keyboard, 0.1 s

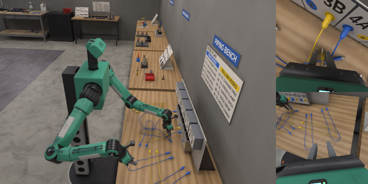R 7 968 848, 56 79 26, 42 0 -91, 33. L 305 1153 1321, 21 98 7, 30 0 -95, 28. Base. Camera 1184, 2 50 87, 100 -3 0

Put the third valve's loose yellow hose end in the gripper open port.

L> f4
